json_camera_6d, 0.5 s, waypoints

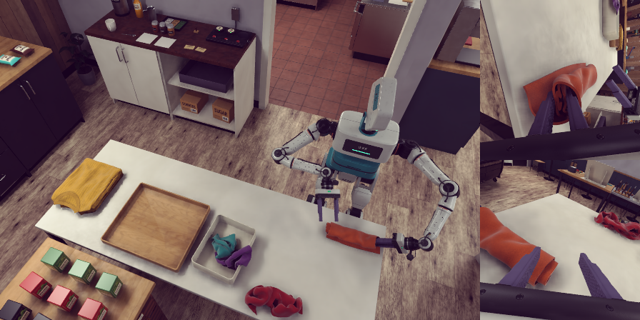R 488 327 1829, -1 98 -19, -99 -4 -15, 79. L 723 450 1812, -78 12 62, -52 -67 -53, 22. Base. Camera 1721, -1 -64 -77
{"right": {"position": [0.488, 0.327, 1.829], "rotation": [0.150, -0.183, -0.971, -0.989, -0.036, -0.146], "gripper": 0.079}, "left": {"position": [0.723, 0.450, 1.812], "rotation": [-0.348, 0.738, -0.579, -0.522, -0.665, -0.534], "gripper": 0.022}, "base": [0.000, 0.000, 0.000]}

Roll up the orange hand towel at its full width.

{"right": {"position": [0.517, 0.336, 1.820], "rotation": [0.413, 0.147, -0.899, -0.910, 0.047, -0.411], "gripper": 0.087}, "left": {"position": [0.723, 0.450, 1.812], "rotation": [-0.348, 0.738, -0.579, -0.521, -0.665, -0.535], "gripper": 0.022}, "base": [0.000, 0.000, 0.000]}
